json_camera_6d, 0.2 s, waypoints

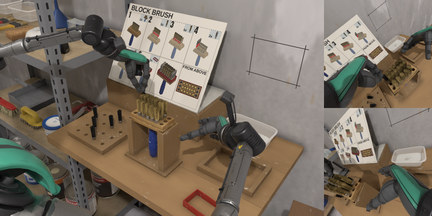R 91 63 929, -79 20 59, 52 -30 80, 96, tips 15 -12 123, 21 106 124, 4 106 125, -12 107 122, -28 104 102. L -65 -60 970, 11 89 44, -80 34 -49, 0, tips 15 -44 124, 23 -51 125, 6 -51 125, -10 -40 62, -21 -40 56. Base. Camera 692, -1 -85 -53
{"right": {"position": [0.091, 0.063, 0.929], "rotation": [-0.336, -0.932, -0.134, 0.520, -0.302, 0.799], "gripper": 0.096, "thumb": [0.015, -0.012, 0.123], "index": [0.021, 0.106, 0.124], "middle": [0.004, 0.106, 0.125], "ring": [-0.012, 0.107, 0.122], "little": [-0.028, 0.104, 0.102]}, "left": {"position": [-0.065, -0.060, 0.970], "rotation": [0.591, 0.299, -0.749, -0.799, 0.344, -0.493], "gripper": 0.000, "thumb": [0.015, -0.044, 0.124], "index": [0.023, -0.051, 0.125], "middle": [0.006, -0.051, 0.125], "ring": [-0.010, -0.040, 0.062], "little": [-0.021, -0.040, 0.056]}, "base": [0.000, 0.000, 0.000]}

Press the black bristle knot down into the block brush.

{"right": {"position": [0.092, 0.063, 0.930], "rotation": [-0.335, -0.933, -0.134, 0.519, -0.301, 0.800], "gripper": 0.096, "thumb": [0.015, -0.012, 0.123], "index": [0.021, 0.106, 0.124], "middle": [0.004, 0.106, 0.125], "ring": [-0.013, 0.107, 0.122], "little": [-0.028, 0.104, 0.102]}, "left": {"position": [-0.066, -0.051, 0.975], "rotation": [0.592, 0.304, -0.746, -0.800, 0.331, -0.500], "gripper": 0.000, "thumb": [0.016, -0.054, 0.121], "index": [0.022, -0.047, 0.124], "middle": [0.006, -0.046, 0.123], "ring": [-0.010, -0.040, 0.058], "little": [-0.021, -0.040, 0.053]}, "base": [0.000, 0.000, 0.000]}
